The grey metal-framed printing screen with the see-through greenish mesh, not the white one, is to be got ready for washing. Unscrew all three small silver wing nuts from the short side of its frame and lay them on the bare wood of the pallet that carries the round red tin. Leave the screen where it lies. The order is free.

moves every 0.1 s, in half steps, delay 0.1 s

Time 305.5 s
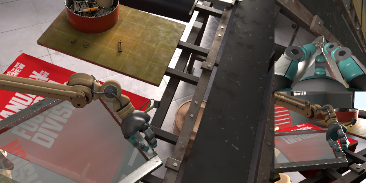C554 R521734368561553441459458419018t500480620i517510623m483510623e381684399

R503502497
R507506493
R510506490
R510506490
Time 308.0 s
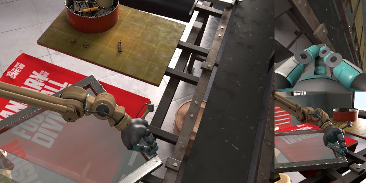C554 R524737365576553463491452413001t500488620i508504619m490506620e379679393

R496498493496458501500t500510494i495497497m506496496
R497498492496458501500t500511493i494497496m507495495
R498498493493460502500t500510494m507495495
R498498493493460502500t500507496i497498498m505497497
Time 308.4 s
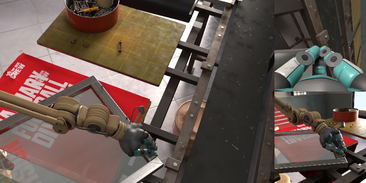C554 R523736363584553486519448417000t500491619i508504619m490506620e376674386

R500498494494460500500
R500500494494458500500
R500500494494458500500t500507495i496497497m506497496
R500500494496460499500
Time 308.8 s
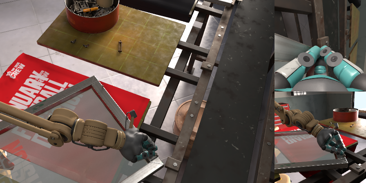C554 R522736362584553508542444428000t500491619i508505619m491505620e376676380

R503500494494460497500
R501498496494458497500t500507496i494497496m506497496
R501498496494458497500t500508495i494496495m507496495
R503500494494460497500i493496495m508495495
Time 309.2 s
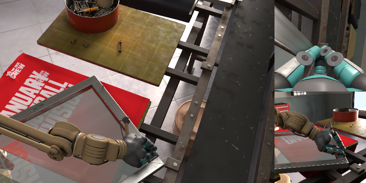C554 R523736361579553530560441446000t500491619i508505619m491505620e378684375

R504500496494462497500t500509494i492495494m509495494
R501500499499476499500
Rt500509494i491495493m509495493
Rt500510493i490494492m510494492
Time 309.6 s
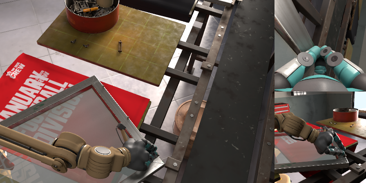C554 R523736361574553542568439458000t500491619i508505619m491505619e380694371

R501500501500498500500t500509494i492496494m508495494
Rt500504497i499499499m502499499
hold
Rt500504497
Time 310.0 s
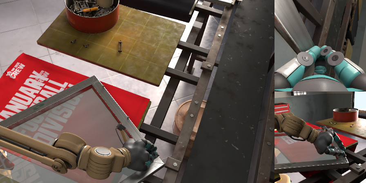C554 R523736361573553542568439459000t500491619i509505620m491505620e380694371

Rt500499499i502501500m498501500
Rt500491501i509505501m491505501
Rt500483501i513507500m486508500
Rt500484501i514508501m486508499
Ri510506500m484510499
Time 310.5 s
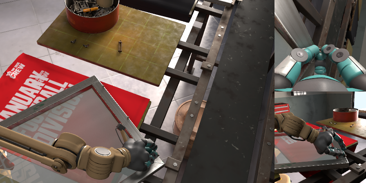C554 R523736361573553542568439459014t500481620i516509619m487508619e380695371

Rm489506500
Rt500494501m496503501
Rm500500501
R496500499t500494502i500500501m502499501
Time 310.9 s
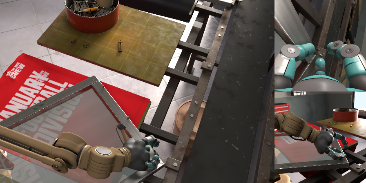C554 R523736361573553543568440459032t500476618i523513619m475514619e380695371

R493496496i499500500
R490492493t500494503
R490490493
R489490495
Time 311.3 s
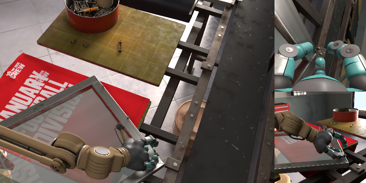C554 R522735360573553543568440459033t500472619i523513620m477513620e380692371

R490490496t500501500
R494492497t500503499
hold
hold
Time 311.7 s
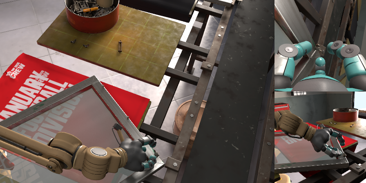C554 R520733359573553543568439459033t500472620i523513620m477513620e378688371

R500492500t500502500i498499500m501499500
R500484500499502499500t500505500i496498500m504498500
R506486503499512499500t500503499i496498498m504498498
R511492505499524499500t500501500i499499500m501499500
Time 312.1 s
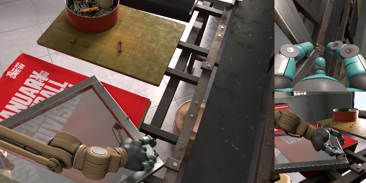C554 R520731359574553541567439458029t500475620i521512620m478512620e378686371

R514496505499530499500t500501499i499499499m501499499
R513494504497532500500t500505498i494497497m506497497
R514494505497532500500t500501500i500500501m500500501
R514494505499532499500t500501499i499499499m501499499
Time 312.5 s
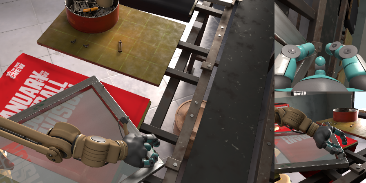C554 R523730360581553524557438446022t500478618i518510618m482511618e377680376

R514496505499532499500t500504497i494497496m506497496
R514496505497532500500t500499500i499500500m500500501
R510496504497534500500t500503499i496497498m504498498
R503498503499534499500t500505497i493496495m507496495
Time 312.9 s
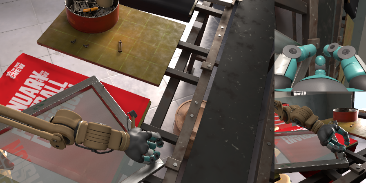C554 R527730361585553504543437435017t500480617i516509617m484509617e377677382

R499500501499536499500t500508496i490494493m510494492
R499500501500536500500t500505497i493496495m507496495
R501500501500536500500t500502499i498499498m502499498
R501500501500536500500t500492505i509505507m491505507
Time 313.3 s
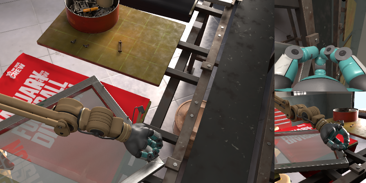C554 R527730361583553483525437426002t500486614i509505612m491505612e378677387

R501500501500536500500i510506507m490506507
R500502500500534500500
R500510500499524501500t500497502m495503503
R500518500
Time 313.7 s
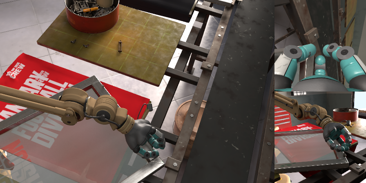C554 R527731362577553464507437422020t500479619i517510619m482510619e380680391

R499524499
R499522499
R499514499
hold
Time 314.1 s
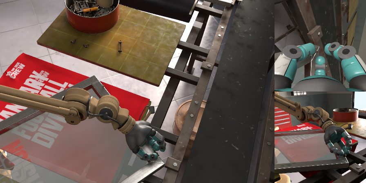C554 R527735362576553462506437423023t500478620i518511619m481511619e381683391

hold
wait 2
R500500500t500502500i499499501m501499500
R500502500500500497500t500505500i495497503m504498503
R500502503m505497503
